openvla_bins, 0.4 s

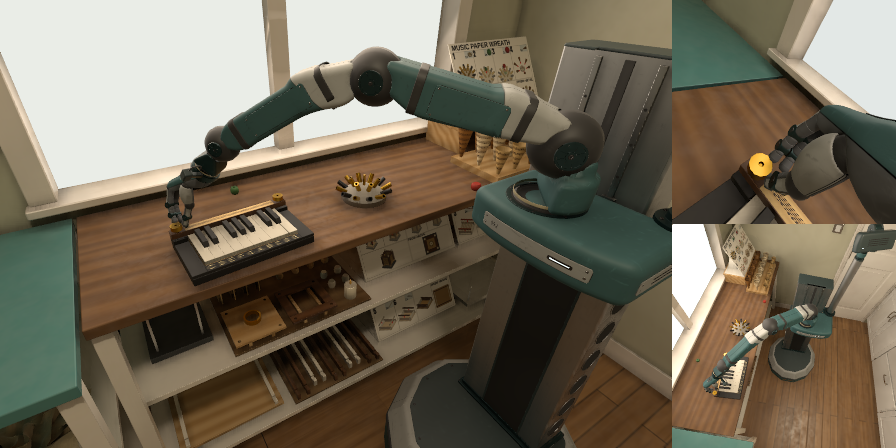R -375 -11 952, -16 93 33, -82 -31 48, 11, tips 14 32 125, 24 58 125, 6 58 125. Base. Camera 574, 0 -84 -54

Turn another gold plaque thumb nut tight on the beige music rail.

128 118 121 130 125 126 56 128 127 127 128 135 128 128 134 128 128 128 128
